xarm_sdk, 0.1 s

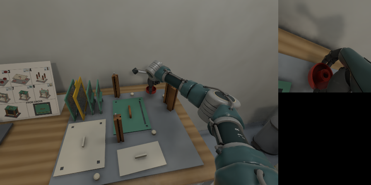R 718 -391 64, 1 0 -100, 84 -54 1, 60, tips 15 9 124, 24 84 125, 6 85 125, -10 40 59, -21 40 54. Base. Head -25 38. Camera 133 -41 572, 71 -32 -62, -42 -91 0
arm.set_servo_cartesian([718.2, -390.5, 63.8, 179.7, -0.3, 57.4])
arm.set_gripper_position(534)
arm.move_thumb(15.2, 9.1, 124.3)
arm.move_index(24.0, 84.2, 125.4)
arm.move_middle(6.3, 84.6, 125.1)
arm.move_ring(-9.9, 40.1, 59.4)
arm.move_little(-21.1, 39.9, 53.9)
base.move(0.0, 0.0, 0.0)
head.move(-24.5, 38.4)

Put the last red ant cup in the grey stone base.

arm.set_servo_cartesian([715.2, -384.2, 92.7, 179.8, -0.2, 57.4])
arm.set_gripper_position(402)
arm.move_thumb(17.1, 37.1, 120.2)
arm.move_index(22.7, 71.1, 124.5)
arm.move_middle(6.0, 69.4, 122.0)
arm.move_ring(-9.9, 41.1, 57.2)
arm.move_little(-21.1, 40.9, 52.4)
base.move(0.0, -0.1, 0.0)
